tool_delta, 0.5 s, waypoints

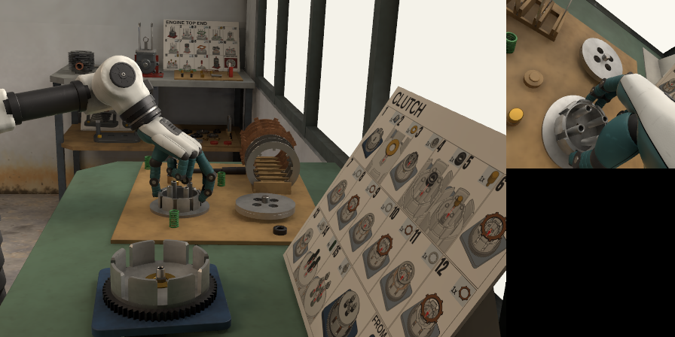R -118 336 1004, 0 100 0, 99 0 -11, 69, tips 15 5 124, 24 89 125, 6 89 125, -10 41 58, -21 40 53. Base. Camera 1175, 1 28 96, 100 -4 0

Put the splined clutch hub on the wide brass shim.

R494502477500500503485t503530497i499483499m500487498r499502498l500501498 B500500500
